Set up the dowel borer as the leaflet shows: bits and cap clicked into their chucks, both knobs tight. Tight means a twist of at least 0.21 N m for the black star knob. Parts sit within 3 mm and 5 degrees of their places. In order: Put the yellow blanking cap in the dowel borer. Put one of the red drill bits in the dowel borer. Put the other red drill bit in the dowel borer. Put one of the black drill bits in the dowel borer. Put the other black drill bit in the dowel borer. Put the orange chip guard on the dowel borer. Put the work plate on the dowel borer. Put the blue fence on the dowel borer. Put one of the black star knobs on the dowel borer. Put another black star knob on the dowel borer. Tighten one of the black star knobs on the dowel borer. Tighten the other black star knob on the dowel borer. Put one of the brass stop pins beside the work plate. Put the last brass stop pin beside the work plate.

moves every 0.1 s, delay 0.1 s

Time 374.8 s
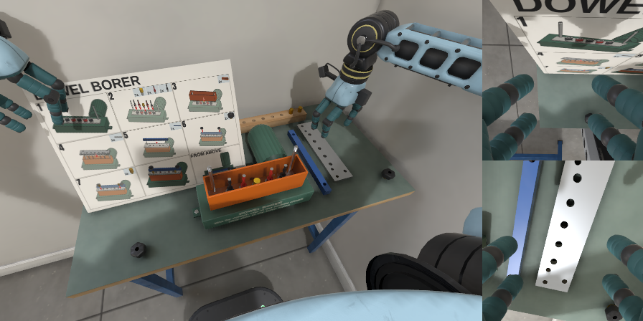C552 R561594357499600499585501553069t519457630i519543631m481542631r481457631e608539296 L409559323500600500596500530045t519530631i519470631m481470631r481530631e388527253 E483552

R502535499501515499500
R501518499501508500500
hold
R500501499501501500500
hold
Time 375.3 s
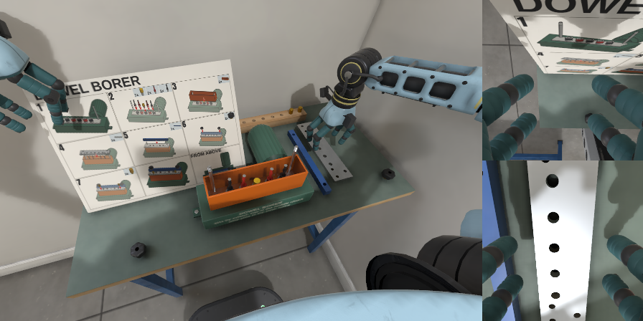C552 R563611358500600500596500529069t519457630i519543631m481542631r481457631e608542297 L409559323500600500596500530045t519530631i519470631m481470631r481530631e388527253 E483552

hold
R500507499
R500514499
R500520498
R500521499t500506500i500494500m500495500r500505500
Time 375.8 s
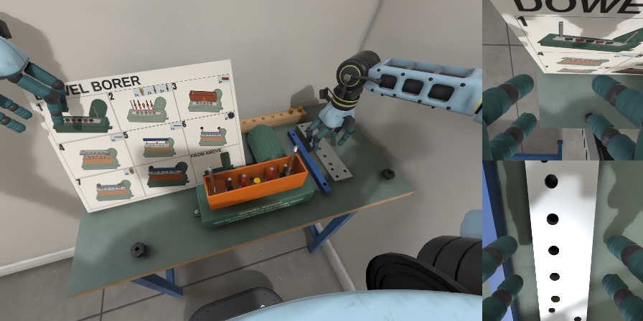C552 R563613358500600500596500529069t519457630i519543631m481542631r481457631e608542298 L409559323500600500596500530045t519530631i519470631m481470631r481530631e388527253 E483552

R500516498
R500509499t500506500m500495500r500505500
R500504499t500506500i500495500m500495500r500505500
R500501499i500495500m500495500r500505500
Rt500503500
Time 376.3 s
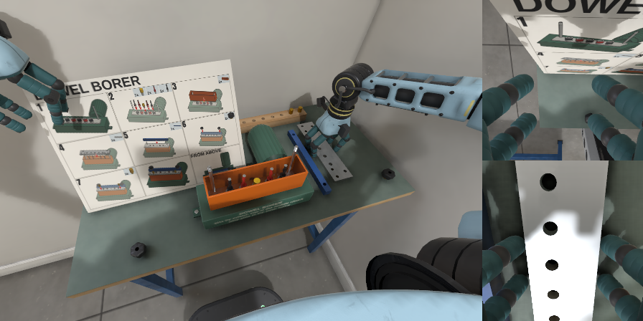C552 R563619358500600500596500529056t519464630i519537631m481537631r481462631e607544298 L409559323500600500596500530045t519530631i519470631m481470631r481530631e388527253 E483552

Rt500509499i500486498m500487498r500513498
Rt500515497i500477495m500477495r500522495
Rt500517497i500474494m500475494r500524494
R500490499500499500500t500516497i500476495m500477495r500523495
R500473499500496500500t500514498i500478496m500479496r500520496
R499452498500489500500t500512498i500480496m500481496r500518496
R497433496500479500500i500482496m500482497r500517497
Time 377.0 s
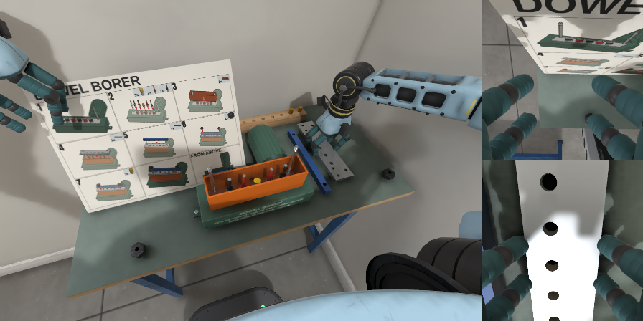C552 R563617358500600500595500530052t519466630i519535631m481534631r481466631e607543298 L409559323500600500596500530045t519530631i519470631m481470631r481530631e388527253 E483552

R492421494500471500500t500511499i500482497m500483498r500516498
R488417490500465500500i500483497m500484498r500515498
R480420484500463500500
R470426476500462500500m500484497e491477504
R458439467500462499500e488476506
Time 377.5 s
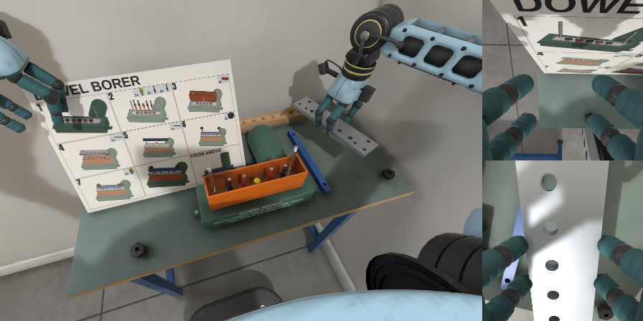C552 R560588356499600501578500563052t519466631i519535631m481535631r481466631e608538296 L409559323500600500596500530045t519530631i519470631m481470631r481530631e388527253 E483552

R447456458499462499500e485477509
R439473452499462499500e482479512
R435486448499462500500e479480514
R433492447499462500500e474480517
R433496446499462500500e469479519
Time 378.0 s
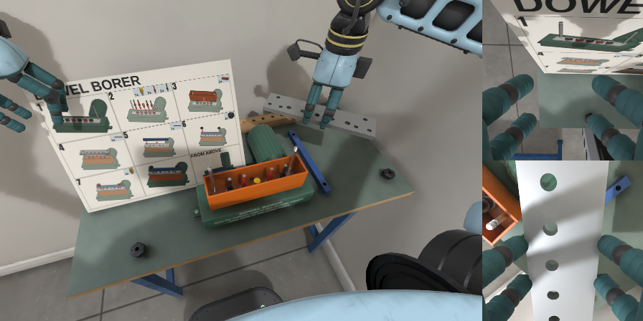C552 R543571343500600501540499592052t519466631i519535631m481535631r481466631e603530299 L409559323500600500596500530045t519530631i519470631m481470631r481530631e388527253 E483552

R434499447499463500500e464479520
R437504449499464501500e461483521
R447512456499469501500e464488519
R462521468499475501500e472496516
R477522480499484501500e482501511
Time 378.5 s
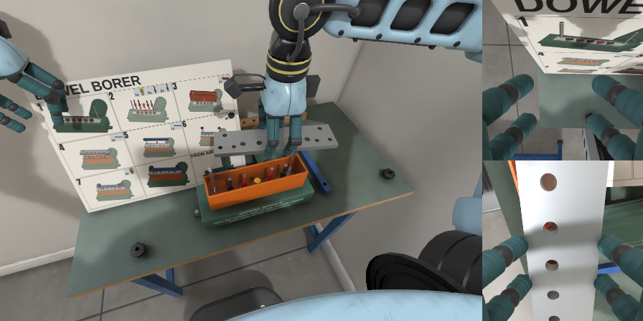C552 R515572321501600501486499599052t519466631i519535631m481535631r481466631e589522306 L410559323500600500596500530045t519530631i519470631m481470631r481530631e388527253 E483552

R489516489499491501500
R496507495
hold
hold
hold
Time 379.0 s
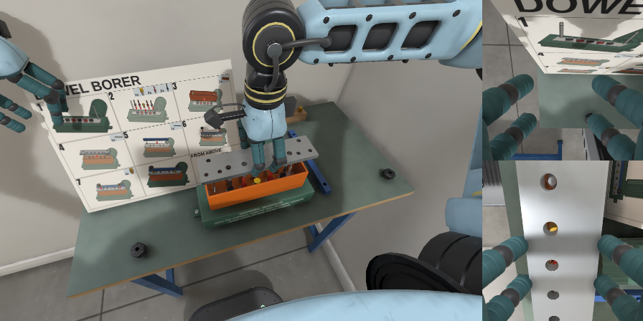C552 R509578316500600500472500596052t519466631i519535631m481535631r481466631e585522309 L410559323500600500596500530045t519530631i519470631m481470631r481530631e388527253 E483552

hold
hold
R501499499
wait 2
R501500499
R501502499
R501504499500499500500
R501505499
R501506499
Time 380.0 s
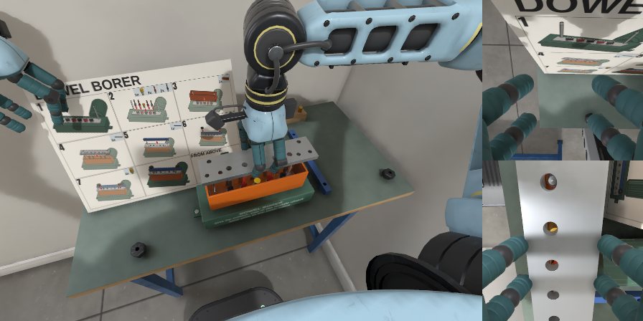C552 R509579316500600500471500596052t519466631i519535631m481535631r481466631e585523309 L410559323500600500596500530045t519530631i519470631m481470631r481530631e388527253 E483552

R501507499
hold
hold
hold
hold
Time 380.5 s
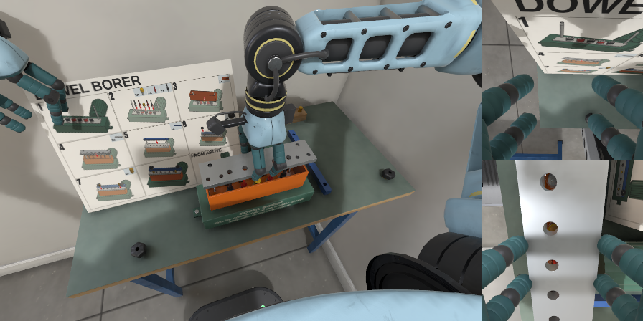C552 R509582316500600500471500596052t519466631i519535631m481535631r481466631e585524310 L410559323500600500596500530045t519530631i519470631m481470631r481530631e388527253 E483552

R501506499
R501512499
R501517499
R501518499
R501522499
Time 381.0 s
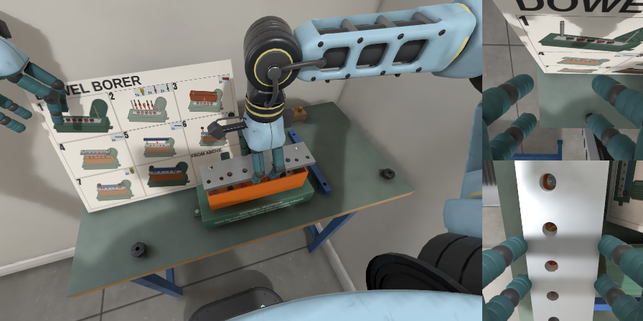C552 R509584316500600501471499596052t519466631i519534631m481534631r481465631e585525311 L410559323500600500596500530045t519530631i519470631m481470631r481530631e388527254 E483552

R501523500
R501513499
hold
hold
hold
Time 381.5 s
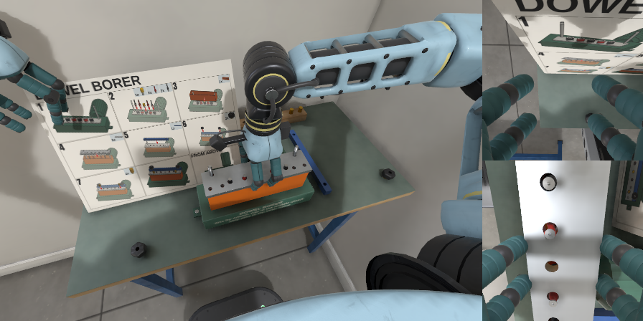C552 R509591316500600500471500596053t519466631i519535631m481535631r481466631e585528312 L410559323500600500596500530045t519530631i519470631m481470631r481530631e388527253 E483552

R501500499499500500500
R500501499
R500501500499500500500
R500501500499500499500
hold
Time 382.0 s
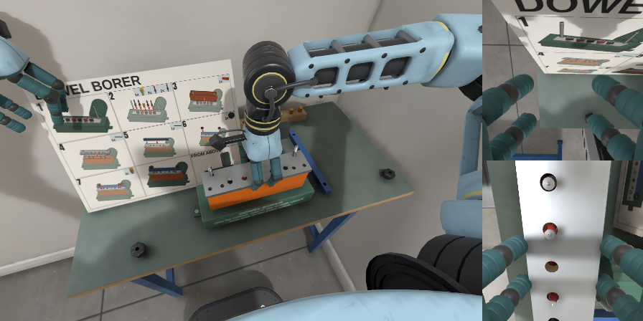C552 R509591316500600498471502596053t519466631i519535631m481535631r481466631e585528312 L410559323500600500596500530045t519530631i519470631m481470631r481530631e388527253 E483552

R500501499
R500501499500500500500
hold
hold
R500499499500500500500
hold
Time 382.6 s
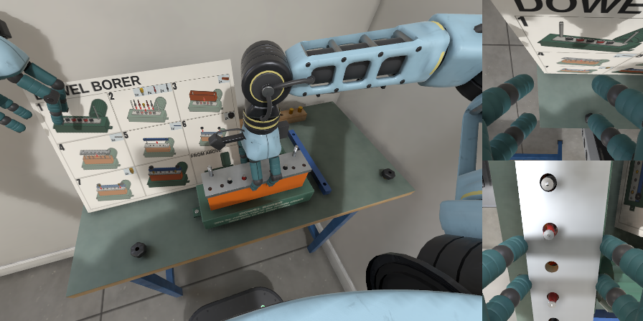C552 R509591316501600497471503596053t519466631i519535631m481535631r481466631e584528312 L409559323500600500596500530045t519530631i519470631m481470631r481530631e388527253 E483552

hold
hold
R500499499500500500500
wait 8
R500500499t500506499i500490499m500491499r500509499
R501501499501500500500t500501500i500499500m500499500r500501500
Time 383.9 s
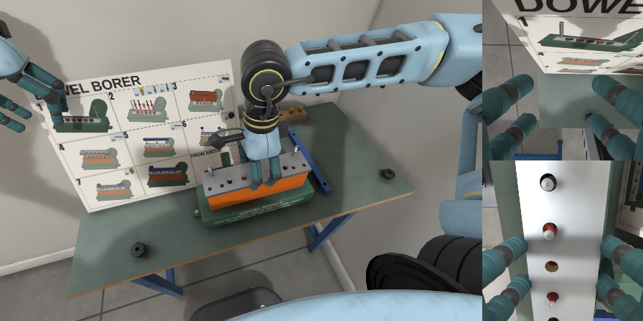C552 R509591316501600496471504596053t519466631i519535631m481535631r481466631e584528312 L410559323500600500596500530045t519530631i519470631m481470631r481530631e388527253 E483552

Rt500498500i500502500m500502500r500498500
R501501499t500496500i500504500m500504500r500496500
R501501499501500501500t500493500i500506500m500506500r500493500
hold
Rt500497500i500503500m500503500r500497500
